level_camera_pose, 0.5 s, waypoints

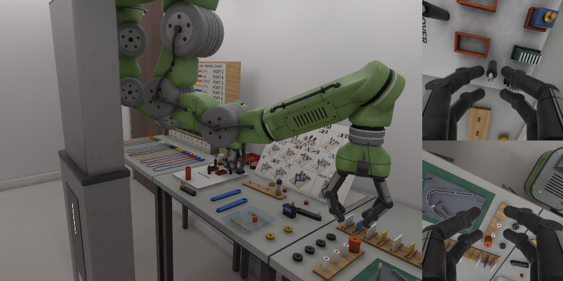R 292 285 523, 0 100 0, -90 0 44, 30, tips 18 -23 146, 18 23 147, -18 23 147, -18 -23 147. L 111 437 1202, -3 100 -3, 67 4 74, 21, tips 18 19 147, 18 -19 146, -18 -18 146, -18 19 147. Base. Camera 480, 0 25 97, 100 -2 0
R573571381500600500410500544030t500500500i500500500m500500500r500500500 L528609551497600497567504574021t500500500i500500500m500500500r500500500 B500500500

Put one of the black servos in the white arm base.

L531596559498600498534503594033t500506500i500494501m500494501r500506500
